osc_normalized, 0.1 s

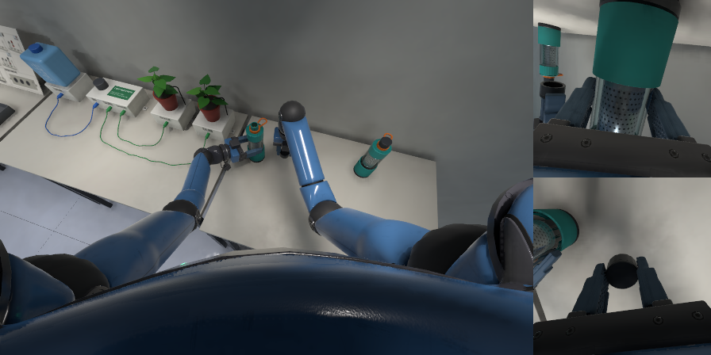R 553 -110 141, 6 1 -100, -19 -98 -2, 38. L 629 5 96, 37 -91 -21, 92 38 0, 66. Base. Camera 93 -5 850, 44 -3 -90, -7 -100 0

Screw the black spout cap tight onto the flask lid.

[0.055, -0.017, 0.088, 0.012, -0.026, 0.010, 1.00, 0.000, 0.000, 0.000, 0.000, 0.000, 0.000, -0.18, 0.000, 0.000, 0.000]
